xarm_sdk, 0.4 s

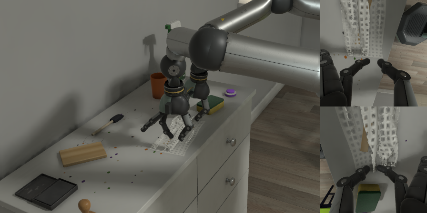R 639 2 22, 17 0 -99, 98 12 17, 15, tips 0 -18 145, 23 103 129, 0 15 146, -23 103 129. L 589 207 63, 1 0 -100, -100 -10 0, 16, tips 0 18 145, 23 -101 131, 0 -16 147, -23 -103 129. Camera -35 1238 776, 49 -75 -45, -85 -52 -5
right.set_servo_cartesian([639.1, 2.4, 22.0, 170.5, 1.1, 96.6])
right.set_gripper_position(102)
right.move_thumb(0.0, -17.6, 144.6)
right.move_index(23.0, 102.7, 129.0)
right.move_middle(0.0, 15.2, 146.2)
right.move_ring(-23.0, 102.6, 129.0)
left.set_servo_cartesian([588.9, 206.9, 62.7, -179.7, -0.1, -84.5])
left.set_gripper_position(111)
left.move_thumb(0.0, 18.0, 145.0)
left.move_index(23.0, -101.0, 130.6)
left.move_middle(0.0, -16.2, 146.6)
left.move_ring(-23.0, -102.7, 128.9)

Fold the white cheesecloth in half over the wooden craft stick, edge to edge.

right.set_servo_cartesian([640.1, 2.4, 21.0, 170.5, 1.1, 96.6])
right.set_gripper_position(65)
right.move_thumb(0.0, -13.6, 144.6)
right.move_index(23.0, 102.8, 128.9)
right.move_middle(0.0, 11.2, 146.2)
right.move_ring(-23.0, 102.6, 128.9)
left.set_servo_cartesian([589.0, 207.0, 62.7, -179.7, -0.1, -84.5])
left.set_gripper_position(113)
left.move_thumb(0.0, 18.1, 144.9)
left.move_index(23.0, -103.3, 128.5)
left.move_middle(0.0, -16.5, 146.8)
left.move_ring(-23.0, -102.7, 128.8)
